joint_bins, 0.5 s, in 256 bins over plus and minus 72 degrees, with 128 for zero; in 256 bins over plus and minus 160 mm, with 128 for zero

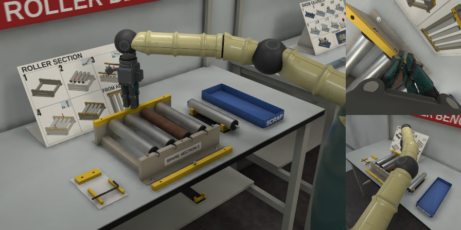R joints 106 -20 76 37 -66 -91 12, 828 369 118, 0 -1 -100, 68 -73 1, 9. Torso joints 506. Camera -443 852 783, 78 -41 -47, -46 -89 -1

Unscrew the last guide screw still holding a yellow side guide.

127 130 134 134 122 127 31 0 128
